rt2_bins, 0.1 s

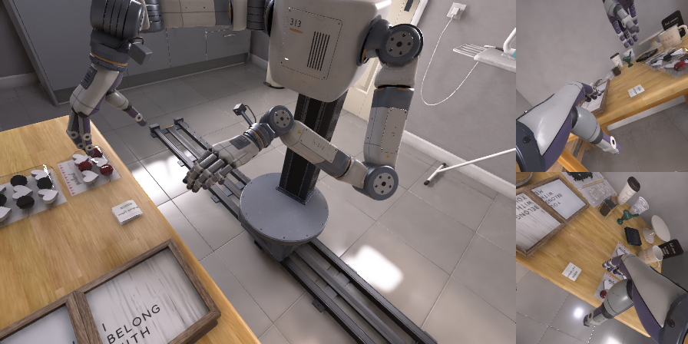R 644 -161 925, -19 5 -98, 96 -20 -20, 96, tips 15 -12 123, 21 106 124, 4 106 125, -13 107 122, -28 104 102. L 547 0 822, 54 -18 -82, -82 8 -56, 96, tips 15 12 123, 21 -106 124, 4 -106 126, -12 -107 122, -28 -104 102. Base. Camera 870 323 1270, -64 -37 -67, -57 81 10

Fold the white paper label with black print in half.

1 128 128 128 128 128 128 0 128 128 128 128 128 128 128 128 128 128 128 128 128 128 128 128 128 128 128 128 128 0 128 128 128 128 128 128 128 128 128 128 128 128 128 128 128 128 128 128
